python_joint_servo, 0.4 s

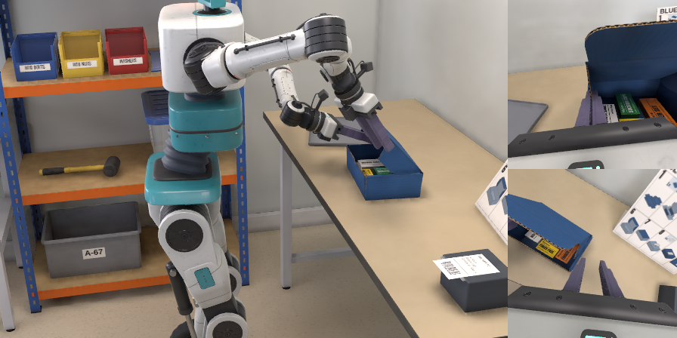R joints 115 36 -125 123 60 -57 72, 501 -133 182, 53 7 -84, 38 -91 16, 34. L joints 59 36 -105 114 -18 -84 110, 535 133 97, 93 4 -37, 7 -100 6, 2. Torso joints 389. Base. Camera 26 -1814 857, 7 92 -40, 100 -9 -2
right.servo_j([2.010, 0.632, -2.187, 2.141, 1.054, -0.998, 1.262])
right.gripper.move(0.034)
left.servo_j([1.021, 0.622, -1.831, 1.997, -0.313, -1.474, 1.918])
left.gripper.move(0.002)
torso.move(0.389)
base.move(0.000, 0.000, 0.000)

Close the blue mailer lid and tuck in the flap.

right.servo_j([2.095, 0.557, -2.091, 1.857, 1.623, -0.973, 0.297])
right.gripper.move(0.051)
left.servo_j([1.023, 0.624, -1.828, 1.994, -0.298, -1.467, 1.917])
left.gripper.move(0.000)
